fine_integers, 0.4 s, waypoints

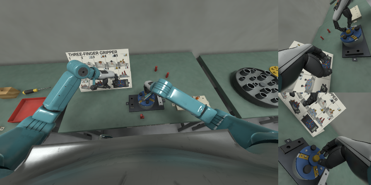R 413 -89 124, 0 -2 -100, 98 19 -1, 19, tips 15 30 124, 24 63 126, 6 64 125. L 466 139 171, 0 0 -100, -64 76 0, 30, tips 15 -24 124, 24 -70 125, 6 -69 125. Base. Camera 96 -5 651, 53 -4 -85, -8 -100 0
41292,-8939,12405,19879,24219,-243,1894,1548,2972,12435,2417,6338,12552,605,6394,12509,46576,13905,17141,-10782,29494,-67,3029,1533,-2407,12439,2387,-6954,12525,643,-6918,12496,0,0,0

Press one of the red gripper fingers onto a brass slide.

50517,-21977,14390,16890,26488,-142,2932,1552,2455,12428,2428,6865,12559,602,6889,12508,46588,13887,17136,-10782,29494,-61,3029,1525,-2383,12444,2386,-6976,12530,641,-6972,12516,3,3,0
